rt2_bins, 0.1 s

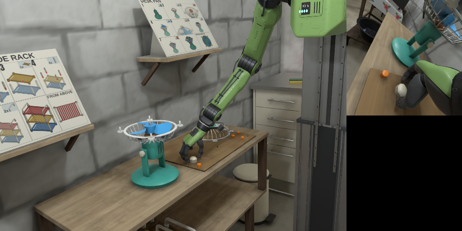R 275 -447 31, -9 -15 -98, 94 -33 -3, 48, tips 15 15 124, 24 78 125, 7 78 125, -10 40 67. Base. Camera 1194 503 613, -63 -73 -27, -74 67 -7

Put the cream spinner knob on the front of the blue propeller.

0 128 128 128 128 128 128 127 128 128 128 128 128 128 128 128 128 128 128 128 128 128 128
